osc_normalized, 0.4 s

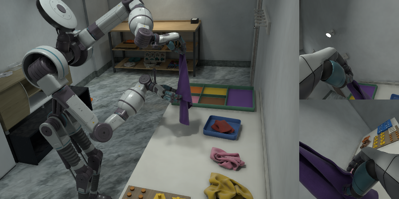R 742 42 281, 96 6 -26, 6 -100 0, 42, tips 22 27 153, 30 89 154, 6 90 154. L 762 63 549, 47 34 -82, -66 -48 -58, 0, tips 24 -57 151, 30 -67 153, 6 -65 155. Base. Camera 917 -1452 1024, -21 87 -45, 98 20 -7

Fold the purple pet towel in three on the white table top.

[0.000, 0.000, 0.000, 0.000, 0.000, 0.000, 0.42, -0.001, 0.030, 0.005, 0.000, -0.026, 0.000, 0.000, -0.026, 0.000, 0.000, 0.000, 0.000, 0.000, 0.000, 0.000, 1.00, 0.000, 0.000, 0.000, 0.000, 0.000, 0.000, 0.000, 0.000, 0.000, 0.000, 0.000, 0.000]
